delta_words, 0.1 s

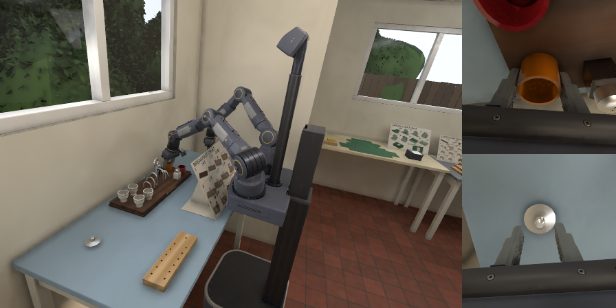R -85 654 1595, 1 100 0, -23 0 -97, 40. L -327 670 1363, -22 96 14, -54 0 -84, 49. Base. Camera 721, 4 37 93, 99 -11 0

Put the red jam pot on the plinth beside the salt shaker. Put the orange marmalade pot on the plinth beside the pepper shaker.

R right 0 L right 1 down 8 near 2 tipaway 0 close 10 B500500500
